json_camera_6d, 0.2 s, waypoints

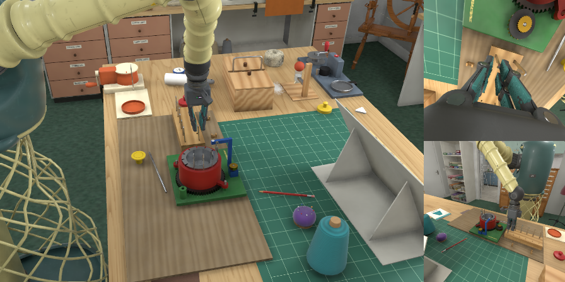R -48 -62 1477, 0 81 58, -98 12 -18, 16. Base. Camera 919, 0 -81 -58
{"arm": {"position": [-0.048, -0.062, 1.477], "rotation": [0.213, 0.570, -0.793, -0.977, 0.120, -0.176], "gripper": 0.016}, "base": [0.000, 0.000, 0.000]}

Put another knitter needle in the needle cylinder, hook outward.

{"arm": {"position": [-0.048, -0.060, 1.478], "rotation": [0.213, 0.572, -0.792, -0.977, 0.121, -0.175], "gripper": 0.016}, "base": [0.001, 0.000, 0.000]}
